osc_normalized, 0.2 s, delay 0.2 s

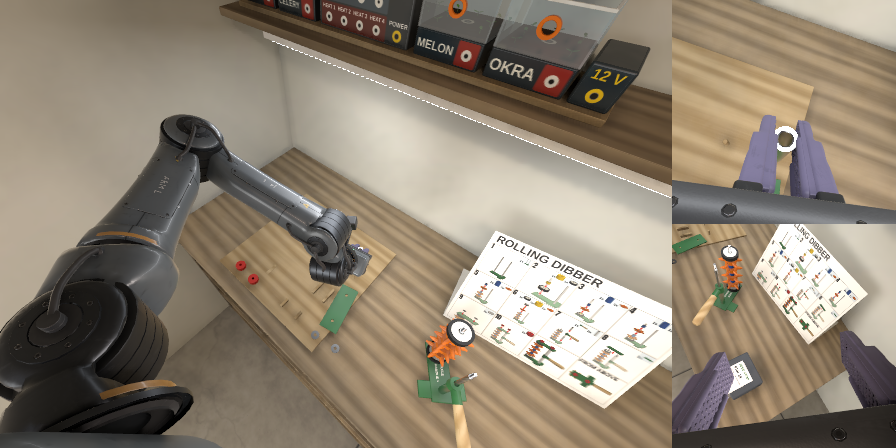R 542 -398 553, 30 66 -69, 94 -10 32, 94. L 467 369 196, 63 32 -71, 45 -89 0, 17. Base. Camera 200 63 839, 32 52 -79, 85 -53 0

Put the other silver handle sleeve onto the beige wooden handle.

[0.000, 0.000, 0.000, 0.000, 0.000, 0.000, -1.00, 0.037, -0.284, 0.112, -0.002, -0.001, -0.150, 0.85, 0.000, 0.000, 0.000]
